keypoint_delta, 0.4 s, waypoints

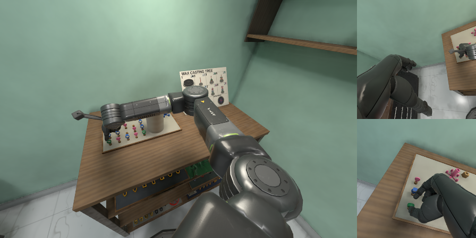R -318 454 391, -31 94 -15, -32 5 95, 10, tips 15 29 124, 16 64 125, 7 44 74, -10 40 66, -21 39 59. L -281 21 90, 0 100 -1, 75 0 -66, 96, tips 15 12 123, 21 -106 124, 4 -106 125, -13 -107 122, -28 -104 102. Head -49 37. Camera 531, 4 64 77, 100 -6 0

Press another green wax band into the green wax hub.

R498511502501501497498501506t500500500i500500500m500500500r500500500l501500500 L501500500499500500499499500
